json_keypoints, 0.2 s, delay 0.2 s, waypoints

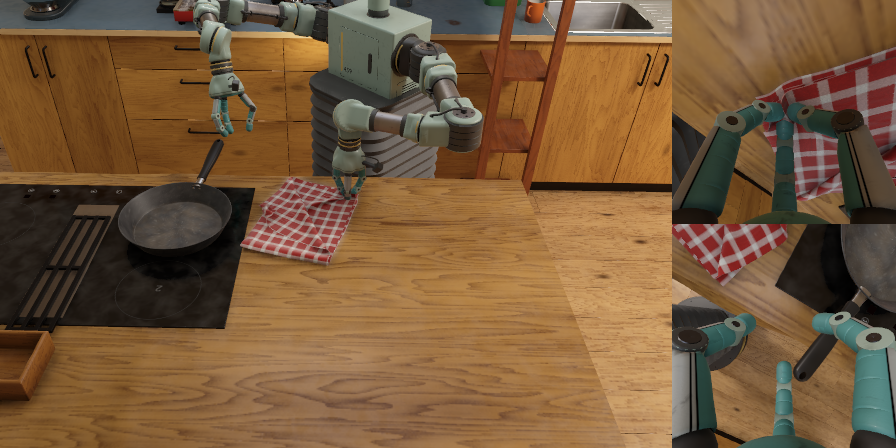R 553 -34 152, 14 40 -91, 72 -67 -18, 62, tips 0 -39 146, 34 20 147, -34 20 147. L 402 262 16, 0 0 -100, 74 67 -1, 2, tips 0 12 145, 8 -3 145, -6 -2 146. Camera 1378 1223 980, -55 -57 -62, -72 69 1
{"right": {"points": [535.2, -81.6, 260.9, 522.8, -6.3, 159.6, 582.3, -61.3, 144.9], "thumb": [0.0, -39.0, 146.4], "index": [34.0, 19.7, 146.6], "middle": [-33.8, 19.7, 146.6]}, "left": {"points": [402.5, 262.9, 136.3, 410.3, 269.8, 16.2, 393.8, 254.9, 16.4], "thumb": [0.0, 12.4, 144.7], "index": [8.4, -2.9, 145.1], "middle": [-5.7, -2.0, 145.7]}}

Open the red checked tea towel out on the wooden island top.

{"right": {"points": [534.7, -82.9, 260.6, 523.3, -6.7, 159.9, 581.8, -61.9, 144.8], "thumb": [0.0, -38.8, 146.6], "index": [33.7, 20.1, 146.8], "middle": [-34.6, 19.9, 146.1]}, "left": {"points": [405.3, 263.1, 148.6, 426.5, 282.3, 28.5, 383.0, 243.0, 28.8], "thumb": [0.0, -15.8, 125.2], "index": [-27.4, 16.2, 110.0], "middle": [30.0, 17.0, 109.0]}}
